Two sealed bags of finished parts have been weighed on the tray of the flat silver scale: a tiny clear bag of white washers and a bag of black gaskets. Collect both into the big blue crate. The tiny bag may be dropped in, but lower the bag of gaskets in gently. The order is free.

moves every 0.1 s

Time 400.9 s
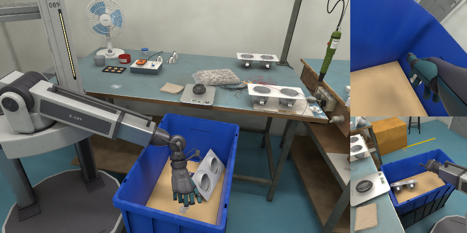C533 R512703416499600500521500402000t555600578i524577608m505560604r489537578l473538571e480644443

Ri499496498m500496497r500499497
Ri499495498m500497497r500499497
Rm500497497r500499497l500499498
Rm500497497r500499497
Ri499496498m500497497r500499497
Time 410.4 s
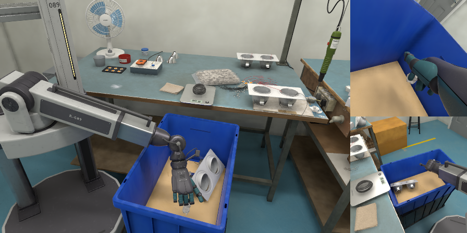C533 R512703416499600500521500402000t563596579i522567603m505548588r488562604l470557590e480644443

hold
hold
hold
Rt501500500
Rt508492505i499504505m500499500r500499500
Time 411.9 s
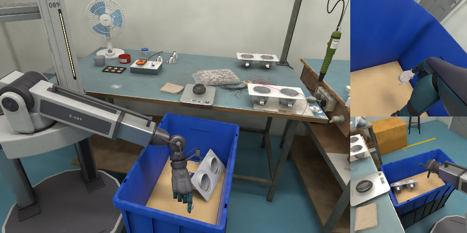C533 R512703416499600500521500402064t515491622i516604618m506536587r492532579l482532571e480644443

Rt500501500i500499501
Rt500505500i500496502
hold
Rt500504499i500496501
Rt500504500i500496501
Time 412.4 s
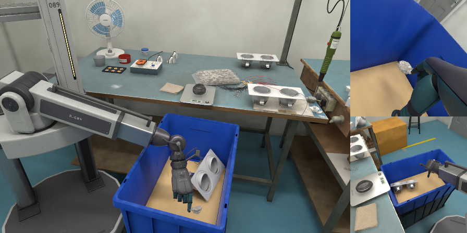C533 R512703416499600500522500402056t515496622i516598620m506536587r492532579l482532571e480644443

Rt500505500
Rt499505500i499498501
Rt499505500i499496501
Rt500504500i500493500
Rt500504498i500496500
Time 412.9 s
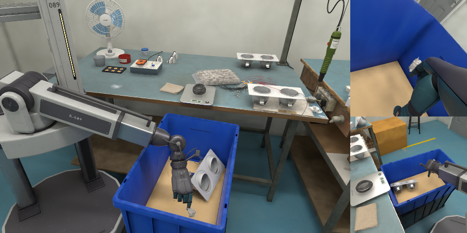C533 R512703416499600500521500402045t515503622i515591621m506536587r492532579l482532571e480644443

Rt500504497i500497498
Rt500503496i500495493
Rt500503495i500495493
Rt500503494i500496493
Rt500503494i500496493
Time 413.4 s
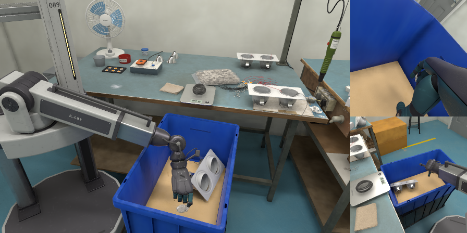C533 R512703416499600500521500402036t515509614i515584613m506536587r492532579l482532571e480644443

Rt500506492i500496493
Rt501506493i501496493
Rt501506495i501495496
Rt501505497i501495497
Rt501505498i500499499
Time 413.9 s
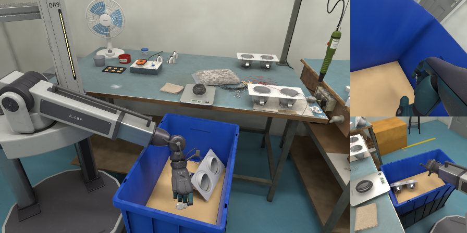C533 R512703416499600500521500402024t516518606i516581607m506535586r492532579l482532571e480644443

Rt501504498
Rt501504499
Rt500505499
Ri500497499
Rt500503499
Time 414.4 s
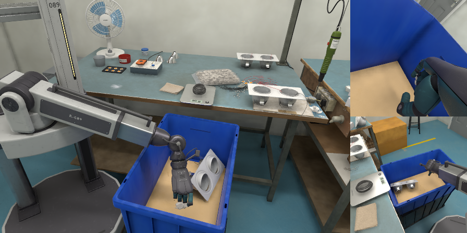C533 R512703416499600500521500402019t517525604i516583607m506535586r492532579l482532571e480644443

Rt500502500i500497500
Rt500502500
hold
Ri500497500
hold
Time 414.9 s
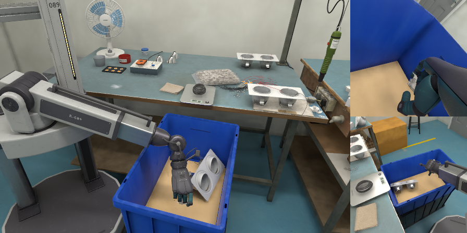C533 R512703416499600500522500402016t517527604i516582608m506536586r492532579l482532571e480644443

hold
hold
Rt500497500
Rt500501499i501493499m500500498r500499498l501500499
Rt500497500i500500498m501500500r500500499l500501500
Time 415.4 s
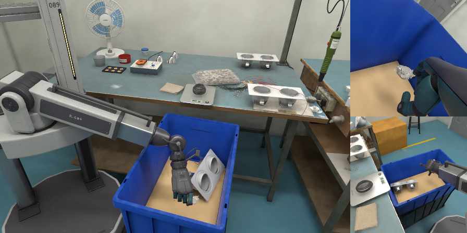C533 R512703416499600500521500402015t517526604i516577608m506536586r492531578l482532570e480644443

Rt500501500i500498497m500500501
Rt500501500i500499498m500500501
hold
Ri500501499
Rt500501500
